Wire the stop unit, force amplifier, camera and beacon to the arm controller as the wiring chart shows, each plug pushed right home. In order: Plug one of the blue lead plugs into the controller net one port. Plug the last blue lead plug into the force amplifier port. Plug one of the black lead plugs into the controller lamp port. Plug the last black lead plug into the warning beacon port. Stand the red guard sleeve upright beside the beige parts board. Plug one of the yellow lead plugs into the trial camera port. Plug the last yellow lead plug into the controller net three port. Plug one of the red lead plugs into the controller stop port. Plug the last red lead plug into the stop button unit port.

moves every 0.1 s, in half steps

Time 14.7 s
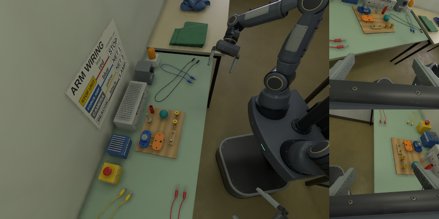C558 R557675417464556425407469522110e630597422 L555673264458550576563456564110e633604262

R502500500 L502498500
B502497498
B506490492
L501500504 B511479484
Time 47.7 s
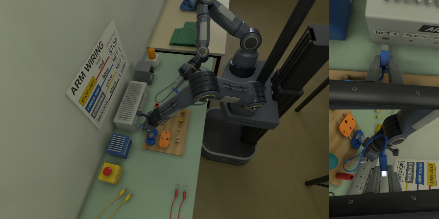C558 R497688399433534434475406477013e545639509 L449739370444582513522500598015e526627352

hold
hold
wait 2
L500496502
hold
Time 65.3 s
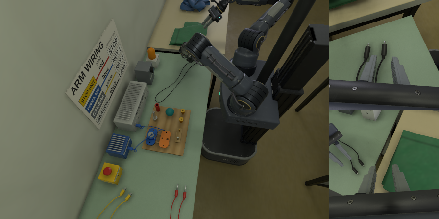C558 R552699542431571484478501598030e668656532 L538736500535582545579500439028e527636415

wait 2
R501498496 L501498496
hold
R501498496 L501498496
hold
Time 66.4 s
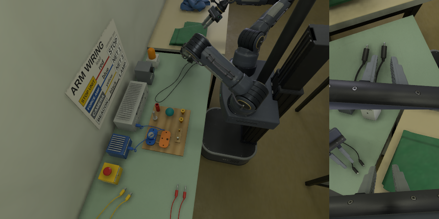C558 R551699542431571484478501598030e668656532 L540740502535582545579500439019e527639417

L517538521
L517534521
L514524517
L510512508
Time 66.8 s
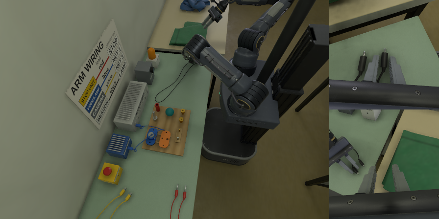C558 R551699542431571484478501598030e668656532 L543746506535582545579500439019e527644422

hold
hold
L502500498500500500481
R502498498
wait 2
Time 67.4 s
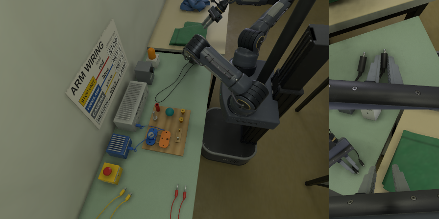C558 R551699542431571484478501598030e668656532 L543746506535582545579500439012e527644423

hold
hold
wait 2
L503474497
L501446494
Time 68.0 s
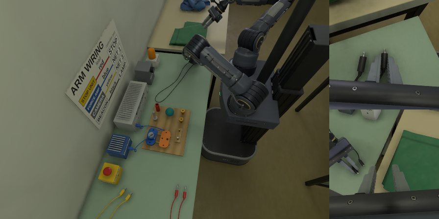C558 R551699542431571484478501598030e668656532 L543745506535582545579500439011e528643422

L485426479500488500500
L466426459500476500500
L444448433500462500500
L429478414500452500500
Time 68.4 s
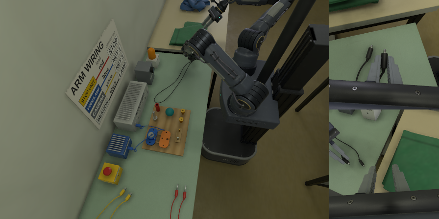C558 R551699542431571484478501598030e668656532 L536732499528582550588500452011e530630412

L419494406500446500500
L417496406500446500500
L413496409500446500500
L412498411500446500500
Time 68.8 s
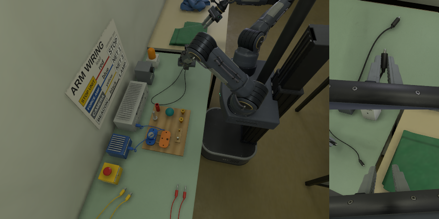C558 R551699542431571484478501598030e668656532 L519731480507582557599500489011e528624396

L408498412498444500500
L408496414498446500500
L408494412498446502500
L409492406500444502500
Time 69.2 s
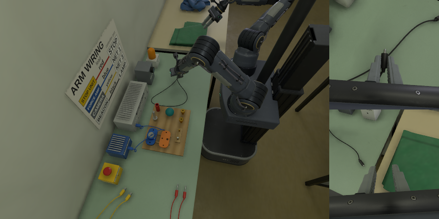C558 R551699542431571484478501598030e668656532 L500730462484582555596500528011e529620386

L414494403500444500500
L416496402500446500500
L416496400500446500500
L420496401500446502500
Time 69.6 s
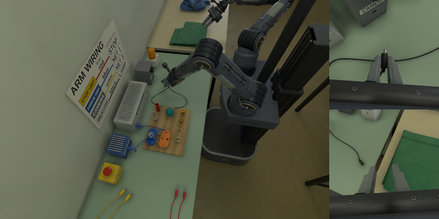C558 R551699542431571484478501598030e668656532 L482729442465582545578499562011e531617380

L423496399498444500500
L429494397498444500500
L433494396500444500500
L442500398500448502500
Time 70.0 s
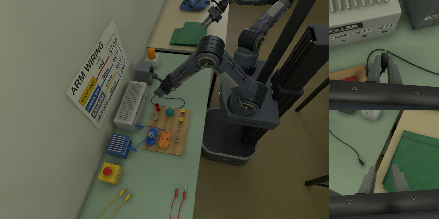C558 R551699542431571484478501598030e668656532 L469729423451582530552500586011e533615381

L445514412498456502500
L449528430498462500500
L460538462500478500500e469532524
L475538487500492500500e467534510
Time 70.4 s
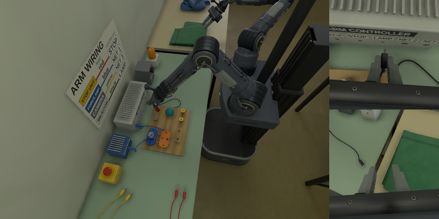C558 R551699542431571484478501598030e668656532 L457734407444582513523500597011e529620385

L487526497e477524499
Le491510498
hold
L502498500
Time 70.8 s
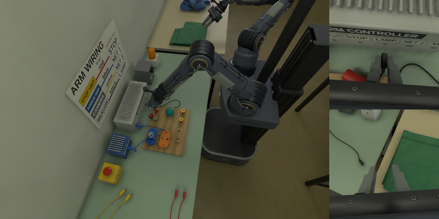C558 R551699542431571484478501598030e668656532 L455737406444582513522500597011e526622385

hold
hold
hold
L502500500
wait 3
L491500498
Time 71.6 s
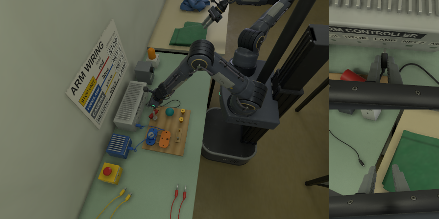C558 R551699542431571484478501598030e668656532 L455737407444582513523500597011e526623385

L484502500
L478502503
L478500503500498502500
L477498505
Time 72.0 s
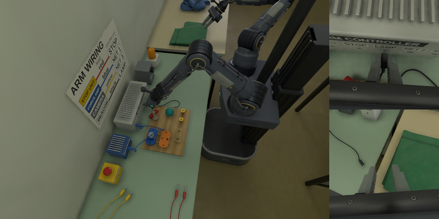C558 R551699542431571484478501598030e668656532 L451738407444582512522500598011e525624388

L472498504500500502500
L474498504
hold
hold
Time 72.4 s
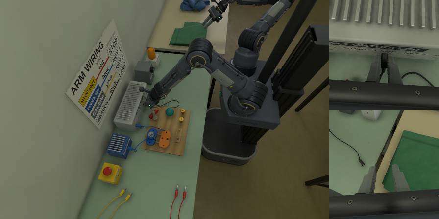C558 R552699542431571484478500598030e668656532 L450738408445583512522500598011e525625391

L484498502
L494498499
L503498497
L506498499
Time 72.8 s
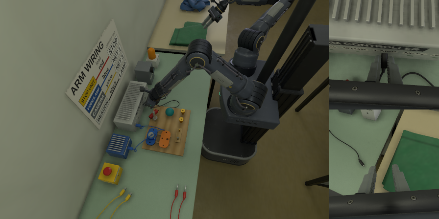C558 R551699542431571484478501598030e668656532 L450738408444582512522500598011e525625389

L506498499
hold
hold
L506498499500500500516
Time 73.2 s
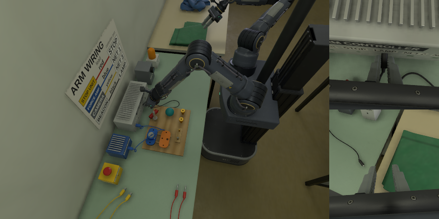C558 R551699542431571484478501598030e668656532 L450738408444582512522500598011e524625388

hold
hold
hold
hold
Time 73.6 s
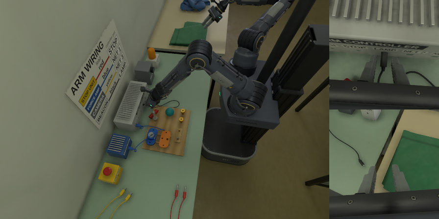C558 R551699542431571484478501598030e668656532 L450738408444582512522500598028e525625388

hold
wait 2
L513474495
L530450495500502500500
L548434514500514502500
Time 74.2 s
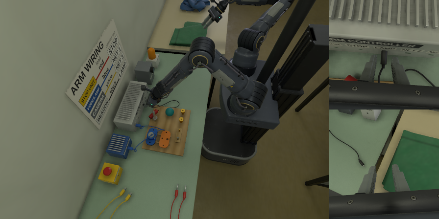C558 R551699542431571484478501598030e668656532 L452735407444582512522500598027e529621388

L561440535502528502500
L563462561502542502500
L562486580503550503500
L560500591503556505500
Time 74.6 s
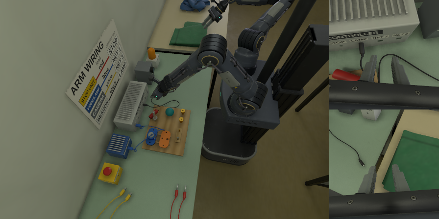C558 R552699542431571484478501598030e668656532 L464725417447581525543500590027e534614379

L558500589505556505500
L562498592505556503500
L564500592505554503500
L566500591505556503500
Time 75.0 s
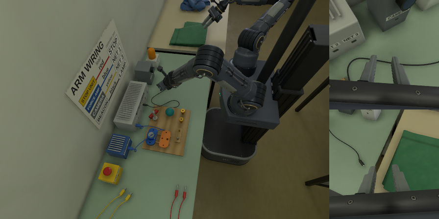C558 R551699542431571484478501598030e668656532 L476725436458578546575500567027e530618371

L566502590507556503500
L568502589507556503500
L567502585506556501500
L567500585506556501500
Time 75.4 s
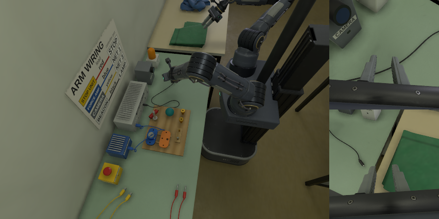C558 R551699542431571484478501598030e668656532 L491726457482576563596500528027e524624371

L566500583506556501500
L568500583506556501500
L568502581506556499500e470546538
L566502581508556498500e470552546
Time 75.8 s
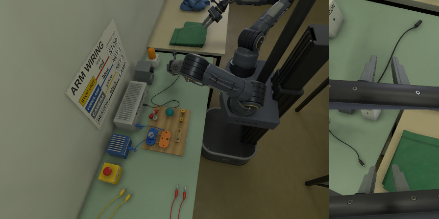C558 R551699542431571484478501598030e668656532 L504727475508573568599500488027e518632379

L564500580508554498500e476550557
L568500581506556499500e481550570
L567504577505554497500
L565514575505552497500
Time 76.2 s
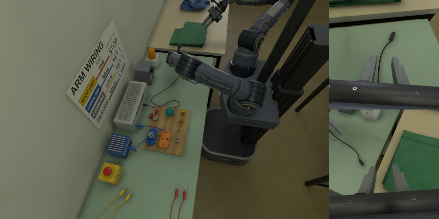C558 R551699542431571484478500598030e668656532 L517727491535570562587499451027e514643392

L559526569505546497500
L541538546504528499500
L527544527502514500500
L510528508
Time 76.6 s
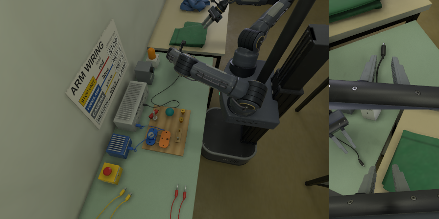C558 R551699542431571484478501598030e668656532 L526735502550568554573500432027e513654405

L504512501
hold
hold
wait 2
L502496498
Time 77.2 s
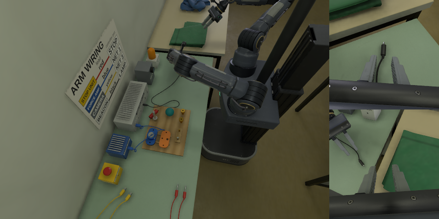C558 R551699542431571484478501598030e668656532 L526736503550568554573500432027e513656406

hold
hold
L502498498
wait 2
L510512510500498500491
L521526522
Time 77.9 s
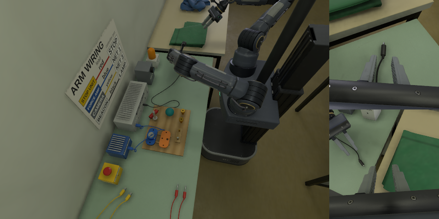C558 R551699542431571484478501598030e668656532 L527736503550568554574500432027e513656407

L529536526
L527534527500498502500
L524530523
L518522516
